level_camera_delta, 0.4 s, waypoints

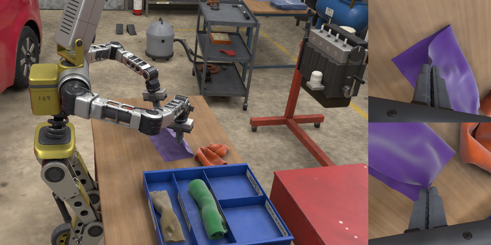R 55 1027 1662, 4 99 14, 94 1 -33, 2. L -56 1024 1916, 23 97 -8, 93 -24 -29, 2. Base. Camera 1130, 4 49 87, 100 -7 0

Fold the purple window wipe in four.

R481518491500501500503 L480518491497504491499 B500500500
